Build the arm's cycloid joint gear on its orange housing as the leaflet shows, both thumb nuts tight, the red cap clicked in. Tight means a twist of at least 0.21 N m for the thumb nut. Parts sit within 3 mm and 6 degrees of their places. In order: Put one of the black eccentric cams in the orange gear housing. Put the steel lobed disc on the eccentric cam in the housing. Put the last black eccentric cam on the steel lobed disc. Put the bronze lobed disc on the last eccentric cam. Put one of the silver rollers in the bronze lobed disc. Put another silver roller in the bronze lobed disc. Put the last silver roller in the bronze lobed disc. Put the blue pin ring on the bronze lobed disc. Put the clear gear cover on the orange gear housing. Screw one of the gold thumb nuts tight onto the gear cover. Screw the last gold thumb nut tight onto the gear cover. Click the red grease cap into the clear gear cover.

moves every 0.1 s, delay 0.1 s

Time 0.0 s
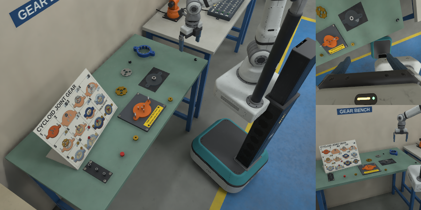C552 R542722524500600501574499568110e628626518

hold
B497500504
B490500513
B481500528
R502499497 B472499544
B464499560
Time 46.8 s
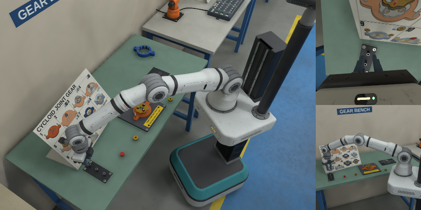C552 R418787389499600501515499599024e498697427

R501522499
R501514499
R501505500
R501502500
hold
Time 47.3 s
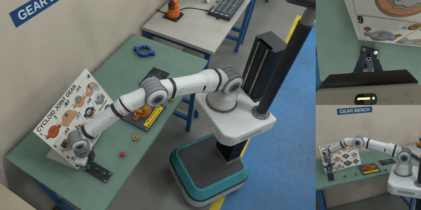C552 R418795389500600501515499599024e497702427

hold
R500500500501499500476
hold
R501500500500500500500
hold
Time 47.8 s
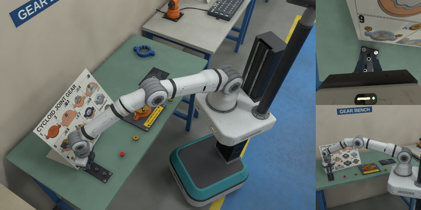C552 R418796388500600502514498599018e497702426

R500499501
hold
R500494500
R500485500
R500476500
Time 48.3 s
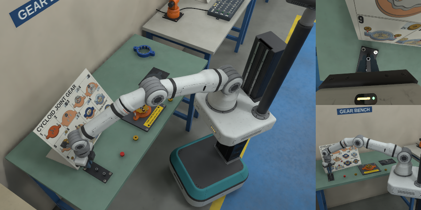C552 R418793389500600501515499599011e497700427

R501472500
R501477501
R501487500
R500497500
hold
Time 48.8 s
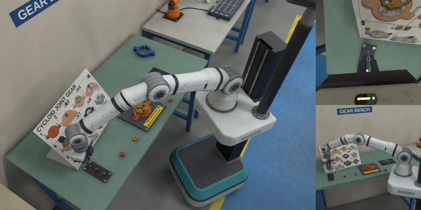C552 R419784389499600501515499599011e499695427

hold
R506489510
R513479521500499500500
R522476536500498500500
R530484546500497500500
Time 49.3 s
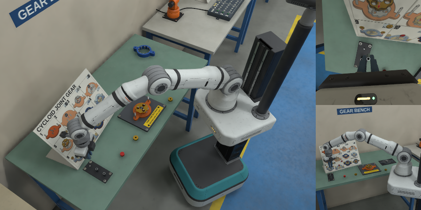C552 R424778397499600501513499599011e502682432

R533490551500497500500
R535494552500497499500
R535497553501497499500
R534499554501497500500
R534499552500497500500
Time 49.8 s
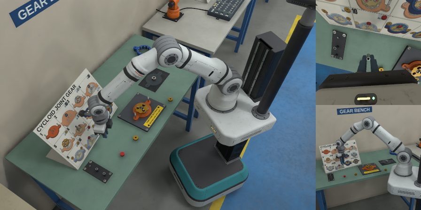C552 R439775421499600501508499600011e511663444

R534499551500497499500
R533500550501497499500
R532500551501496500500
R533500552500497500500
R534501553500497499500
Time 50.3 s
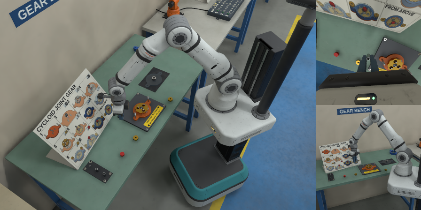C552 R458775451499600501502499600011e522648460

R533504553501497499500
R531508551501497500500
R526513540
R519517528501499500500
R510517514501499499500
